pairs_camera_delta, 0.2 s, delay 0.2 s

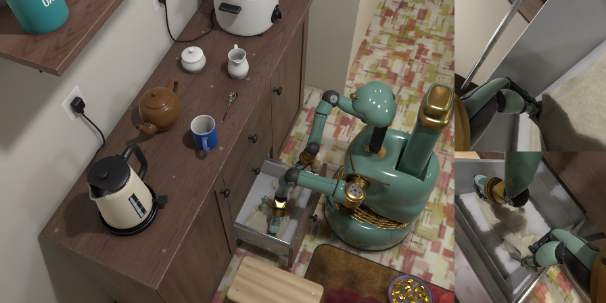R 336 118 2054, 43 63 65, -88 11 47, 0, tips 12 34 106, 17 41 105, 2 39 106. L 204 380 2059, 6 73 68, 26 -67 69, 0, tips 11 -36 105, 19 -39 104, 3 -42 107. Camera 2068, -10 -54 -84

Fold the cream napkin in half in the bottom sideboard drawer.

R: position x=-8 y=+14 z=+4 rotation rx=+0.9 ry=-1.0 rz=+0.6 thumb thumb_x=+2 thumb_y=+15 thumb_z=-5 index index_x=-1 index_y=-9 index_z=-4 middle middle_x=+1 middle_y=-5 middle_z=-3 | L: position x=+0 y=+0 z=+1 rotation rx=+0.1 ry=+1.7 rz=-4.9 thumb thumb_x=+2 thumb_y=-14 thumb_z=-4 index index_x=-2 index_y=+7 index_z=-3 middle middle_x=+1 middle_y=+7 middle_z=-4
